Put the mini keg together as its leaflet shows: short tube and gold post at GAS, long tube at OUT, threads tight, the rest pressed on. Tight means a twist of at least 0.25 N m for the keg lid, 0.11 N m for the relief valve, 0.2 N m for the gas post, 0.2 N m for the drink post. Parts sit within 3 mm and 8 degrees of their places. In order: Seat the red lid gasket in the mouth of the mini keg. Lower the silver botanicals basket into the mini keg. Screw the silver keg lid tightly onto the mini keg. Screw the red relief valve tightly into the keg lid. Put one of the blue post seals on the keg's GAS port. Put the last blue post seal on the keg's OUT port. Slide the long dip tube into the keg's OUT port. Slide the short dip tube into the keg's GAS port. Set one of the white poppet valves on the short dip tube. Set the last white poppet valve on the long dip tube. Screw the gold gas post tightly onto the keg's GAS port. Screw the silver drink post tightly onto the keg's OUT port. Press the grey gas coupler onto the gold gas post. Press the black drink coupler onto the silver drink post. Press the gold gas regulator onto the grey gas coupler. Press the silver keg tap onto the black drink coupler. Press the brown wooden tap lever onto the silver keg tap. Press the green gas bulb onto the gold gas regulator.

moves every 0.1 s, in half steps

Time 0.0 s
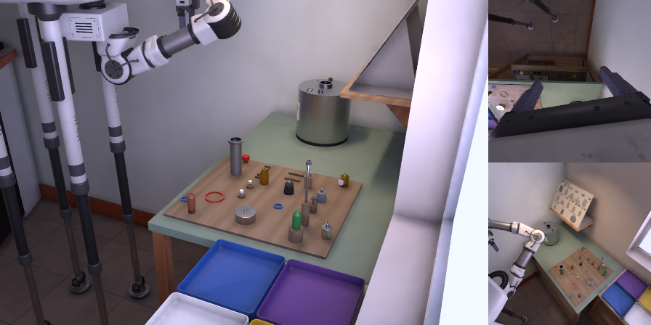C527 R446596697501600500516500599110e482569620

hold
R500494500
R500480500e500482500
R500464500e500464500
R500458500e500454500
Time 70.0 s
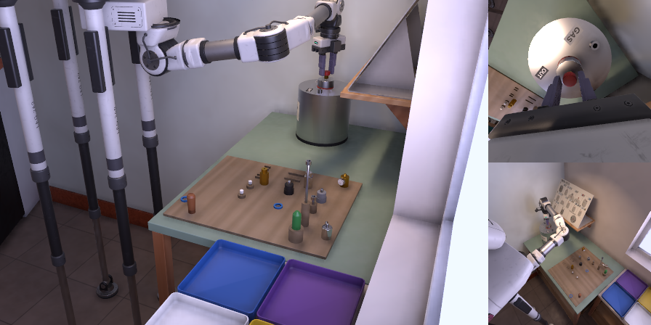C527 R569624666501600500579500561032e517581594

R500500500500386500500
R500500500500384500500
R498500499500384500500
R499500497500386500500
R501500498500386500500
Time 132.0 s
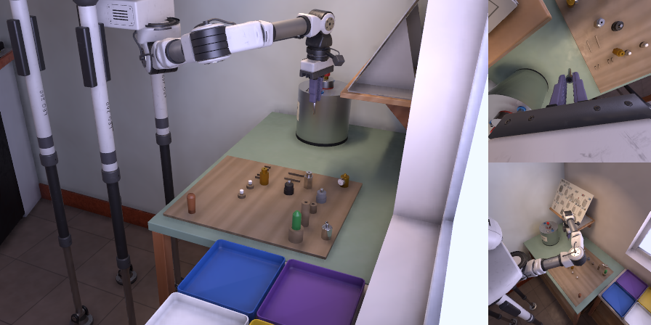C527 R551626601500600499434500425013e477570549

R537460598
R539460599
R539462599e566490565
R538464601e563490571
R536466600503502499500
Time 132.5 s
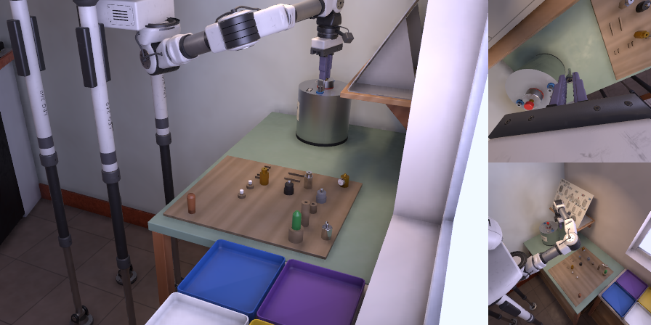C527 R562615629500600500434500425013e495565566

R533466601
R532466603
R530468603
R529472605500500500500
R526476606
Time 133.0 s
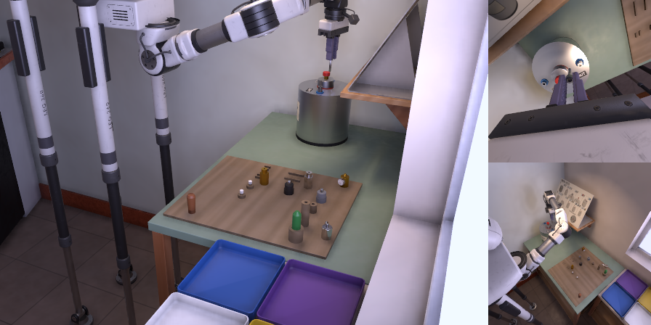C527 R570607653500600500433500426013e508562588

R525482608
R523496609
R521514604
R514534580
R510548554
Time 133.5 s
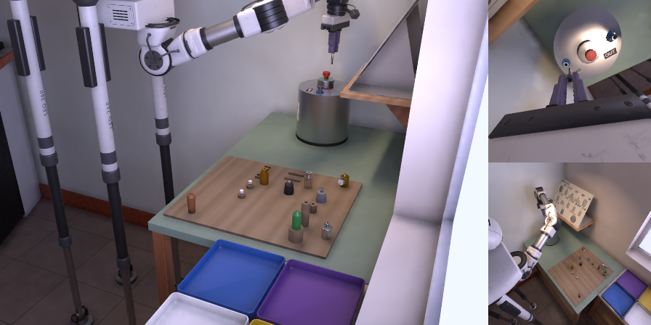C527 R576609680500600500433500426013e516564612

R506544525
R503532508
R499514502500500500500
hold
hold
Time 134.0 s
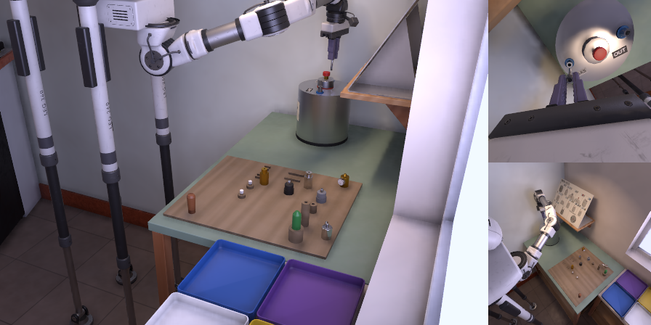C527 R577614682500600500433500426013e518567614

hold
R501520498
R503536499
R503538499
R502524501
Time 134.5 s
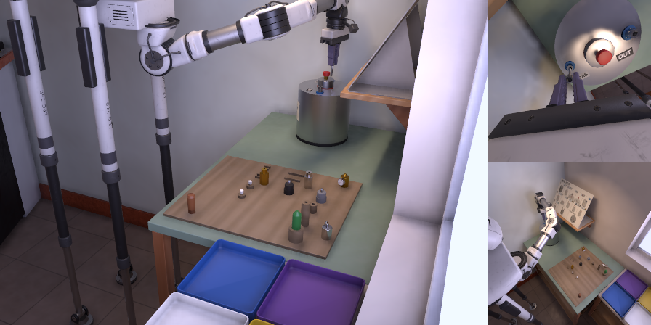C527 R577620682500600500433500426013e518569613

R500516500
R500510500
hold
hold
hold
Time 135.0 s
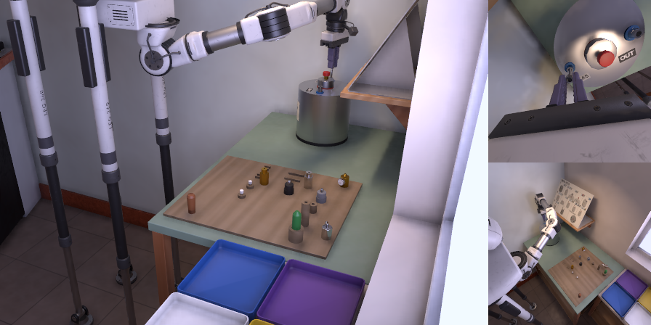C527 R577622682500600500433500426013e519571613

R500514500
R500528500
R500536500
R500532500
R498526499
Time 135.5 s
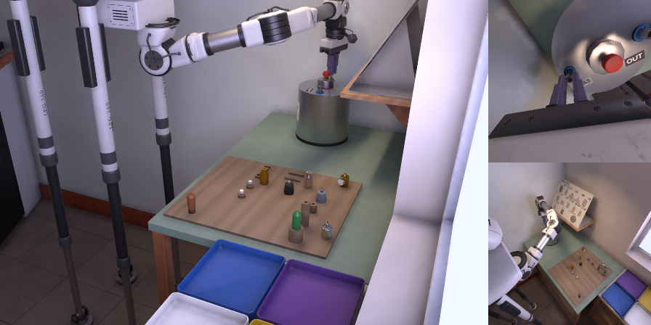C527 R577629682500600500433500426013e519573612

R500518500
R500510500
R500506500
hold
R500502500
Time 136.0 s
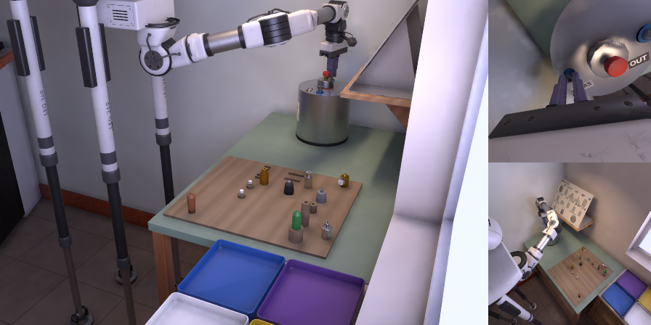C527 R577631682500600500433500426013e520574611

hold
hold
R500500500498500499514
R500500500498500499511
R500500500500500500500
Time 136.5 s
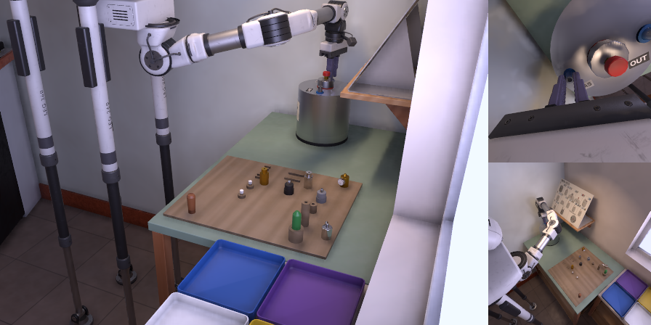C527 R577631682501600499433500426023e520574612

hold
hold
hold
R499488502
R498474499500500500505
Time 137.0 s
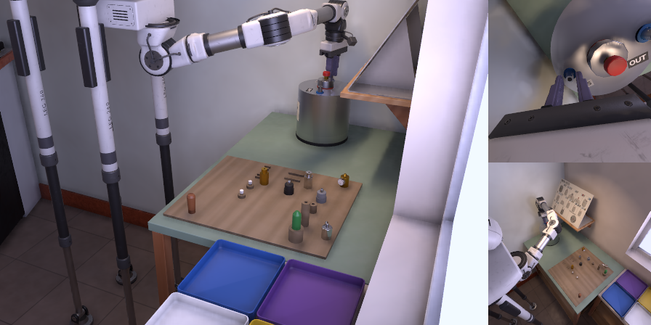C527 R577630682501600500433500426024e520574612

R494440490
R485416477500498500500
R467418453500494500500
R450444429500490500500
R439480410500490500500
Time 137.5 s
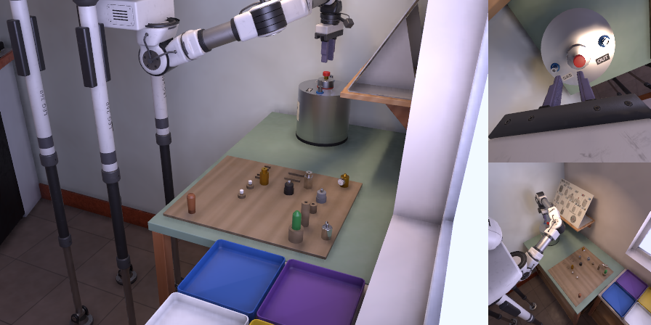C527 R569614671501600500437501423029e515565602

R435506406500490500500e461496388
R435526406499490502500e458508390
R438536408501488503500
R441542407501488503500
R441544407500488500500
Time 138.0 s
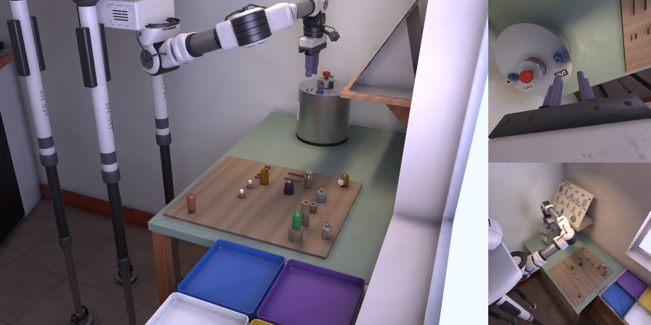C527 R552621647501600500445501417029e502565575

R441544407500488500500
R443546408499488502500
R445546407499488502500
R447548408499488502500
R447548408499486502500
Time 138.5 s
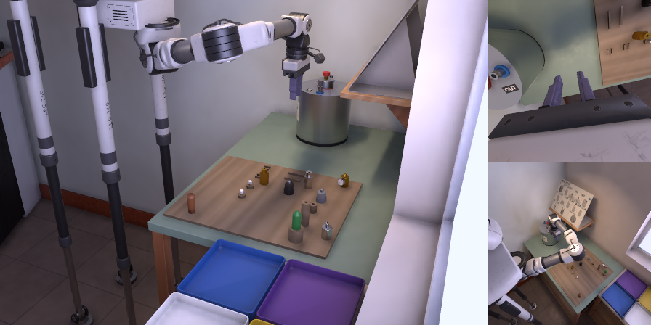C527 R537633624501600500454500411029e484571554

R448548406499486502500e417536433
R448546406500488500500
R448546406500488500500
R448548406500488500500
R448550406499488502500
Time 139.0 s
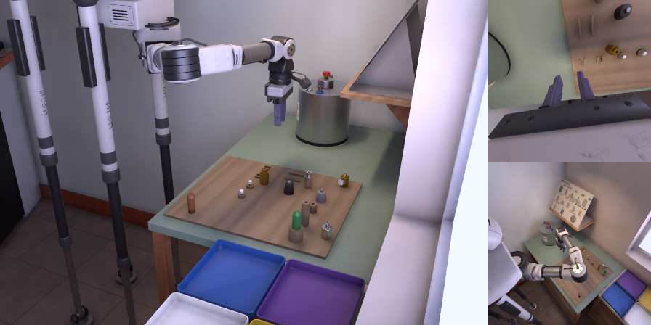C527 R523645600501600500464501407029e460579539

R448548406497490501500
R447548408498490499500
R446550409500490500500
R445552411500492500500
R447556412499492502500e407532495
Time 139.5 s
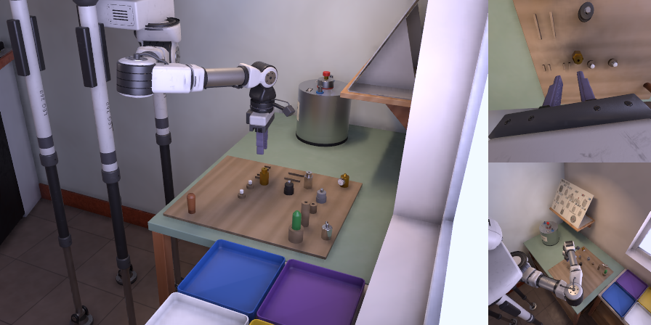C527 R511657579501600500472500404029e433586534

R450558420
R463552440
R475542464498498499500
R490524484
hold
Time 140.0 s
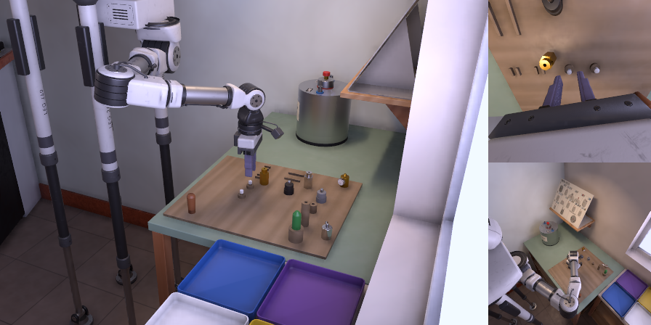C527 R502669566501600499475500403029e419592534

hold
hold
R499520502
R499540502
R501542503
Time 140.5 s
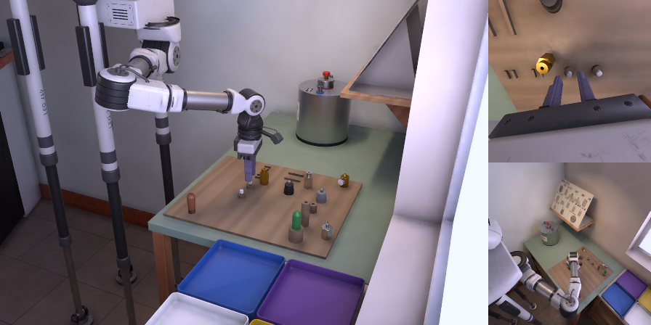C527 R502673566501600499475500403029e420594534

R502528501
R500516500
R500510500
R500506500
hold
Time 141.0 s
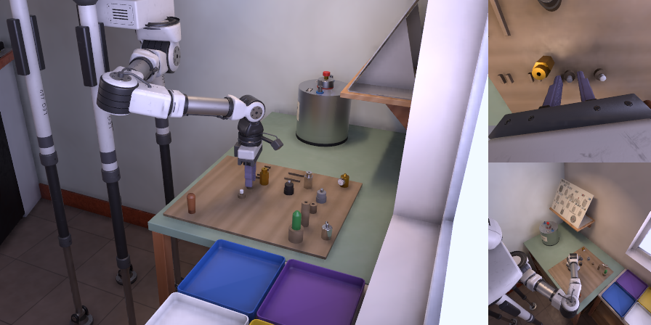C527 R502677566501600499475500403029e420596534

hold
R500500500500500500471
hold
hold
hold
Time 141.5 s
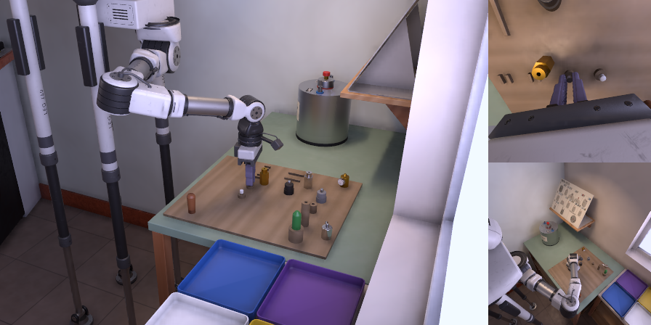C527 R502677566501600499475500403010e420596534

hold
hold
hold
hold
R500478500
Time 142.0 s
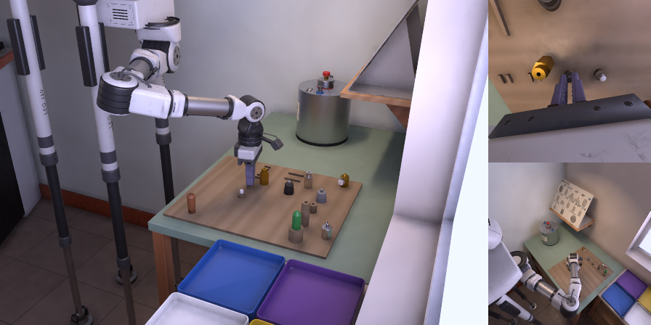C527 R502677566501600499475500403010e420596534

R500454504
R505434531
R511428559
R521428581502500501500
R525434590
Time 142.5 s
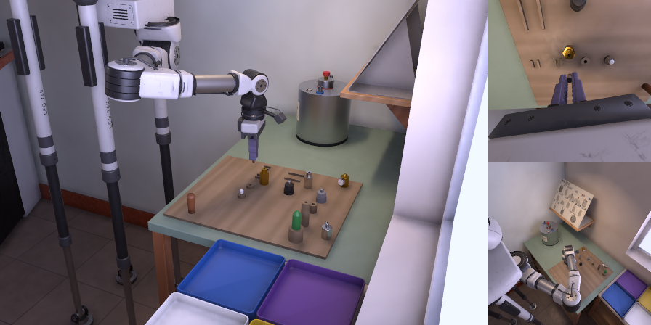C527 R504662576501600499475500403010e426588534

R527440595
R528442598
R531444597e600476518
R535446597e606476525
R540448597e606476529
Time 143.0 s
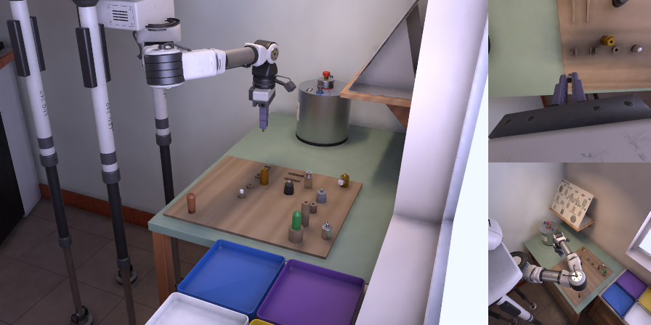C527 R514646603500600499475500403010e450581536

R542448596
R542452596
R546452593
R550454593
R553456592
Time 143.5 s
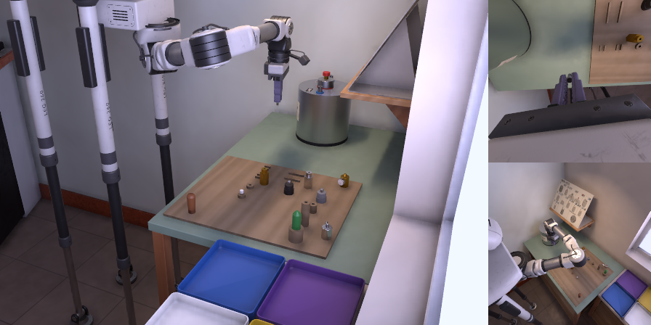C527 R526633627500600500475500403010e477573548

R555456593
R558458591
R561460590
R563462586
R567464586
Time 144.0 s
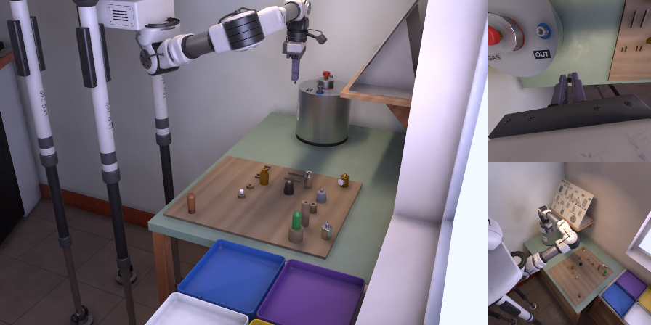C527 R540623648500600500475500403010e498566568

R571466583e559494589
R574470581e556500592
R580474579
R582480578
R584484574
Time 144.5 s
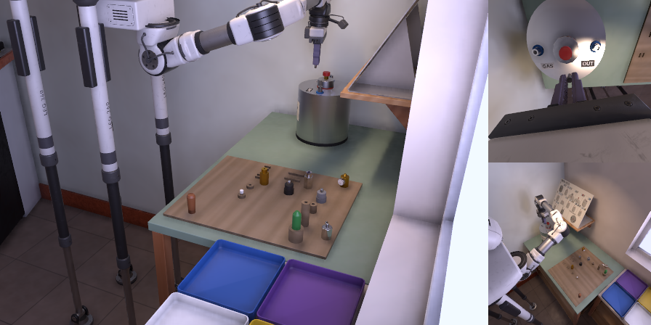C527 R562615671500600500475500403010e512566592

R584496570
R578510563
R557524543
R532528520
R513520504
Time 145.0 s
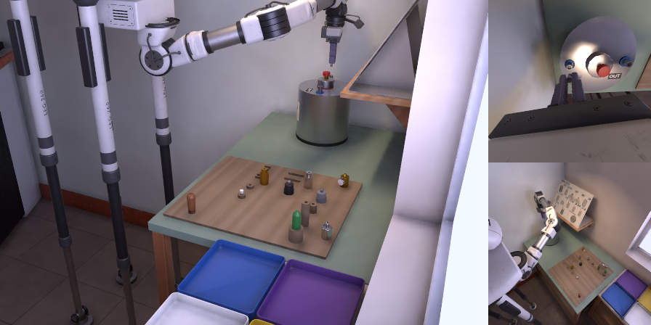C527 R577618682501600500475500403010e519570613

R503510499500502500500
hold
hold
R501512498
R501524498
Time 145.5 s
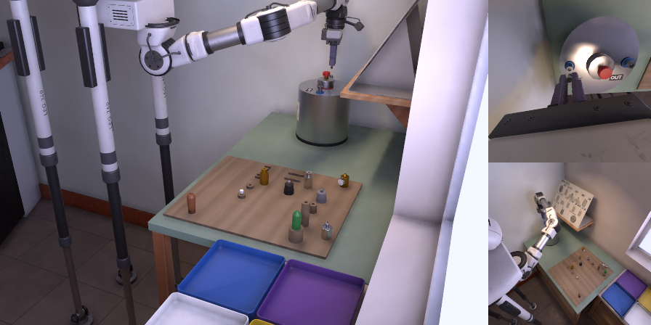C527 R577621682501600500474500403010e519571613

R501532498
R500530500
R500522500
R499514502
R500508500
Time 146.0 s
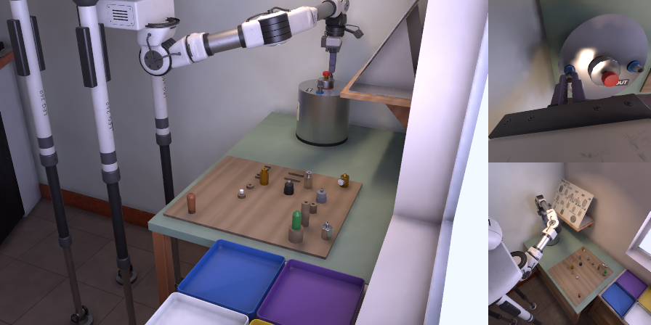C527 R577626682501600500474500403010e520574612

R500506500
hold
hold
hold
R500502500
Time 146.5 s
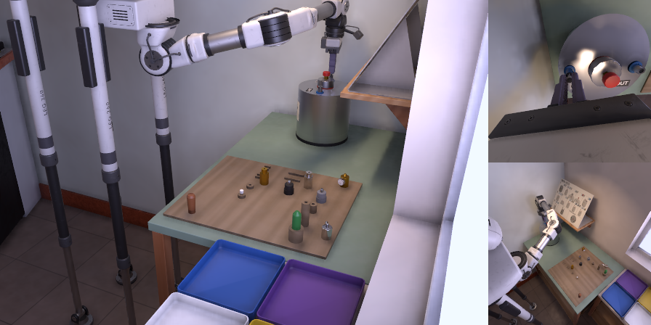C527 R577627682501600500474500403010e520574612

R500504500
R500506500
hold
hold
hold
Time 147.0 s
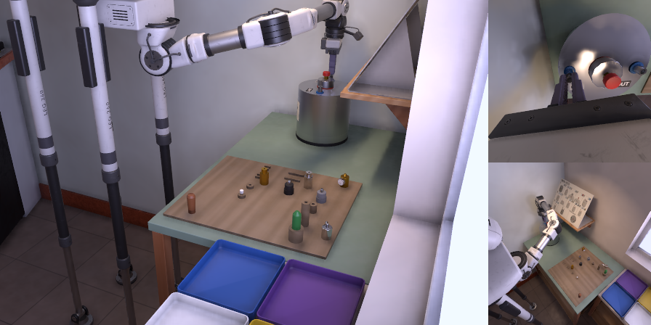C527 R577628682501600500474500403010e520574612

R500500500500500500515
R500500500500500500511
hold
hold
hold
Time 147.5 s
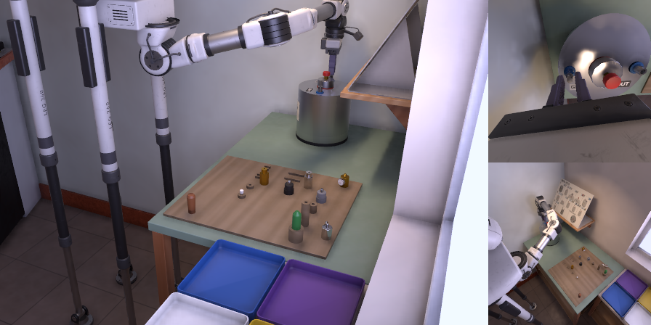C527 R577628682501600500474500403021e520574612

hold
hold
hold
R500488500
R499472497500500500508
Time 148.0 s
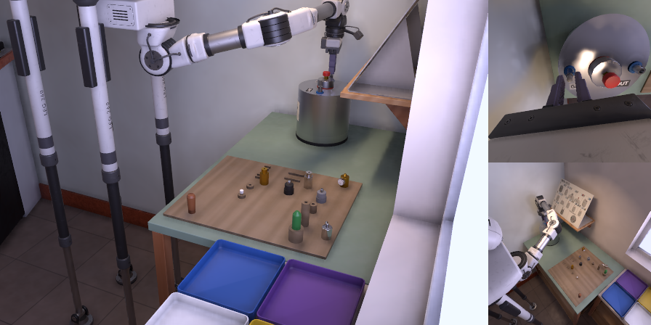C527 R577626682501600500474500403021e520574612

R486446484
R471430464
R452444439
R440472422
R432498411
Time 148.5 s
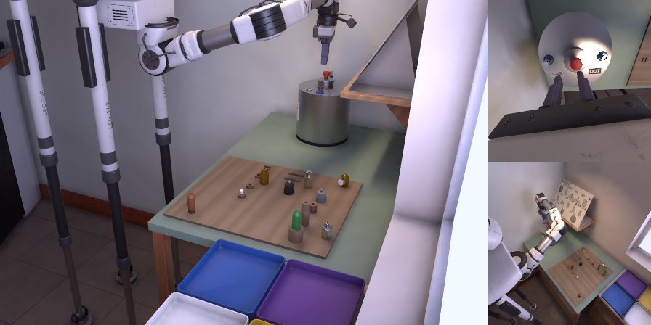C527 R566615669501600500474500403029e514566598

R430510410
R430522410
R435528410e449510399
R437532409e444516404
R438534408499502502500e438516408
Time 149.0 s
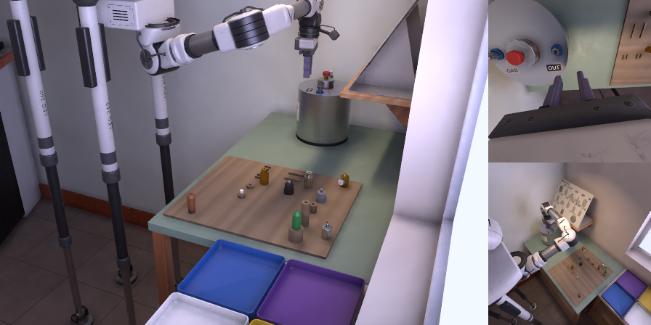C527 R550620648501600500474500403029e501566572

R440536409
R443538408
R445542407
R448542406
R450542407500502500500
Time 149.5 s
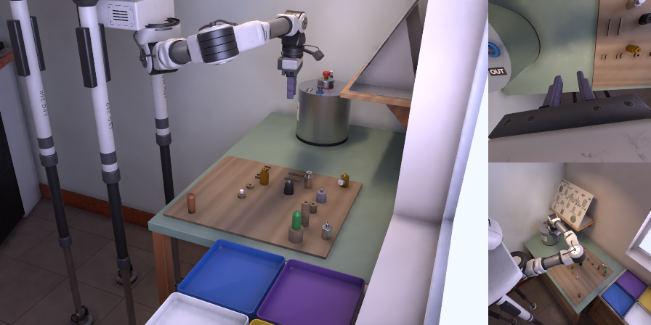C527 R534631622501600500473500404029e481571552

R452544406
R455546405
R455546405e408536451
R454546407
R454546407
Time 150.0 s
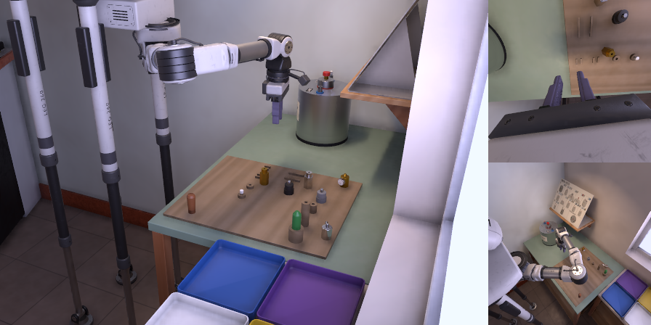C527 R523642601501600500472500404029e457579538

R452546406499502502500
R452548406
R452546406
R452546407
R450546407
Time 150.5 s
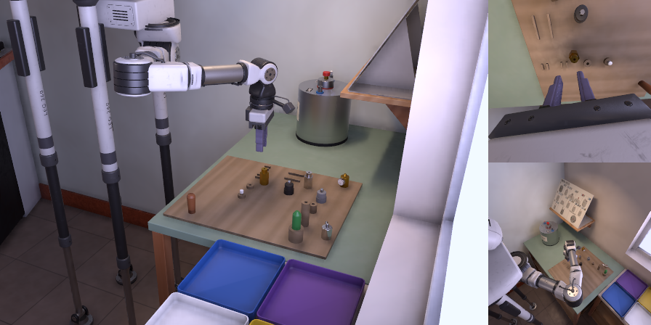C527 R509655575500600500472500404029e431586534

R449548408
R451548409
R453548415e424528510
R462544432
R472538453
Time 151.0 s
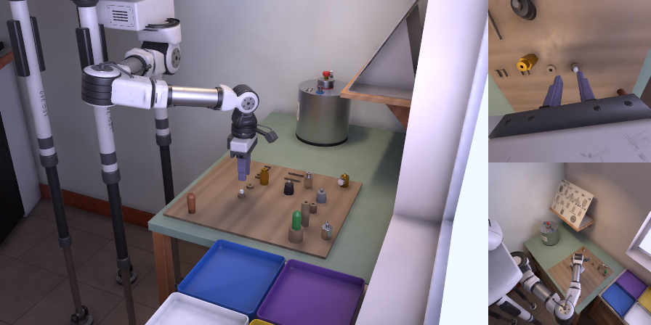C527 R497666556500600500472500404029e411592536

R487522476
R495508491
hold
hold
R502520501
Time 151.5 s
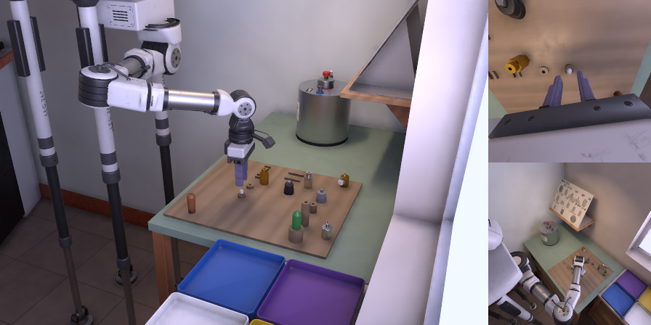C527 R496669552500600500472500404029e408593536

R502538501
R499540502
R500528500
R500518500
R500510500
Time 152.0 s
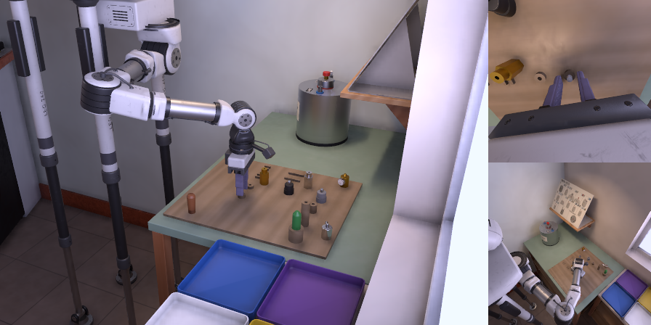C527 R496677553500600500472500404029e410597536

hold
R500502500
R500500500500502500471
hold
R500500500
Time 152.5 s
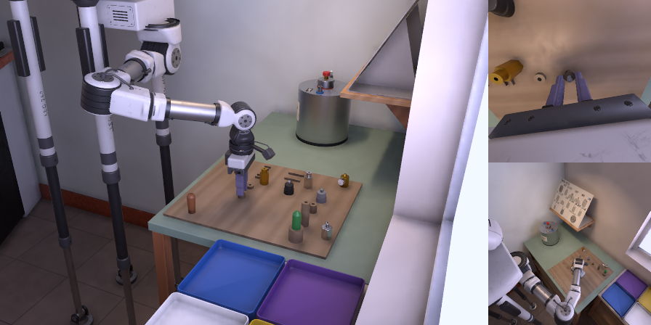C527 R496677553500600500471500404015e410598536

hold
hold
hold
hold
hold
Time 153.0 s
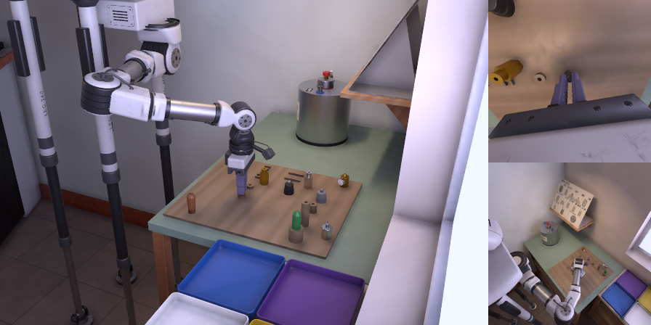C527 R496677553500600500471500404010e410598536

R500478500
R503456504
R516438528
R532434553
R545438571
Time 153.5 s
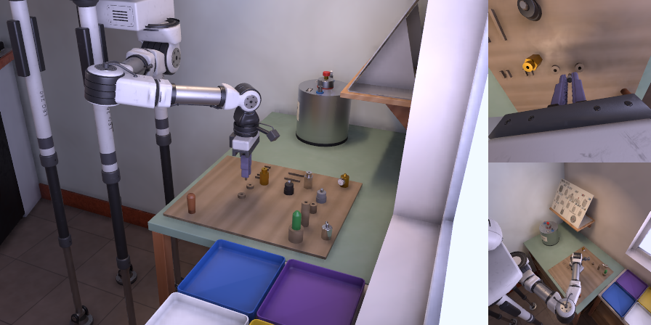C527 R500664560500600499471500404010e413592535

R552444581
R553448584
R555448584e589482496
R555448584
R555448584
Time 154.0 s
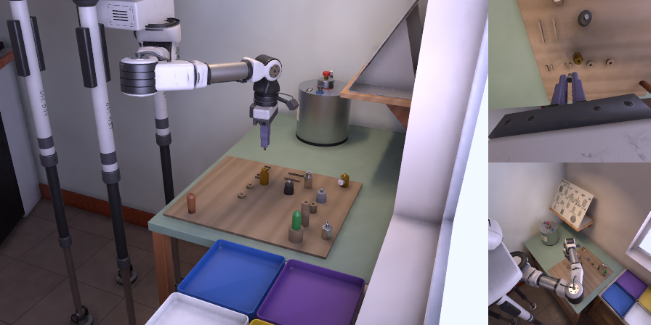C527 R514651581500600499471499404010e435586534

R555450583
R555450583
R555450583
R555448583
R555450583
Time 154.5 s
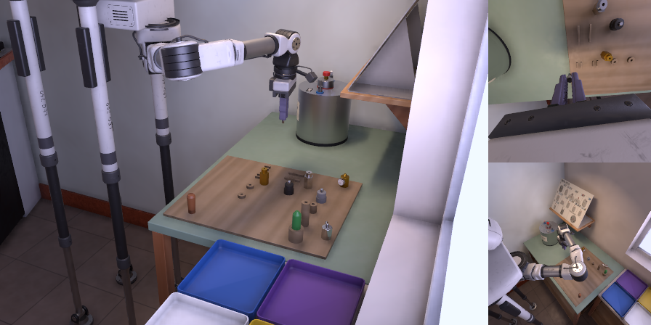C527 R529638602500600499471499404010e460578539

R557452583
R557454583
R557454583e585480555
R556456585
R558460586
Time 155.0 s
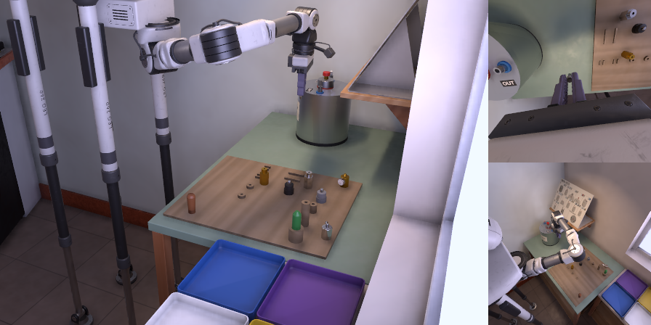C527 R544626623500600500471499404010e483571553

R558464586
R557466588
R559470589
R557476588
R547490572
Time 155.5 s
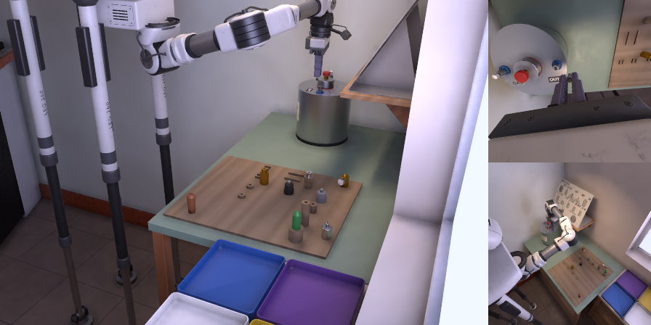C527 R559618645500600500471500404010e502567573

R533502552
R517506524
R505502507
hold
hold
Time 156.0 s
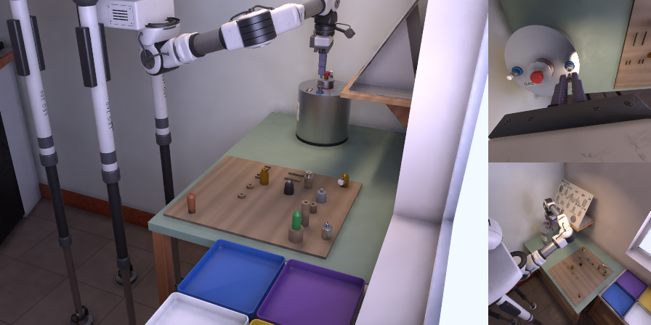C527 R563619650500600500471500404010e506567579

R500514500
R499526502
R499532502
R498530499
R498524499
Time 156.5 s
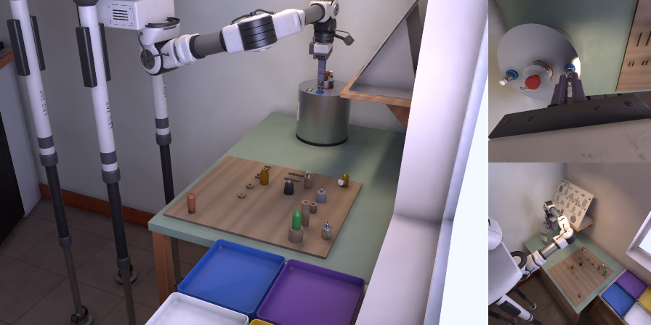C527 R562625650500600500471500404010e507570579

R500516500
R500510500
R500506500
hold
hold
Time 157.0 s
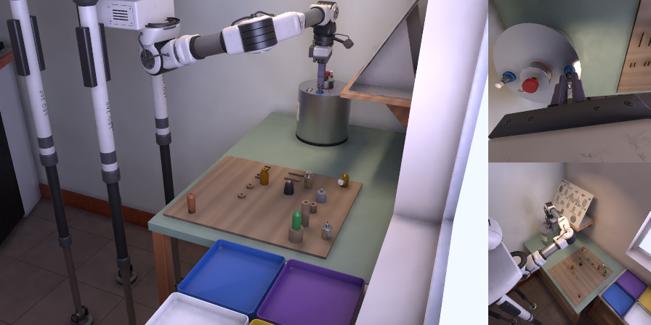C527 R562627650500600500471500404010e507571578

R500502500
R500504500
R500506500
hold
hold
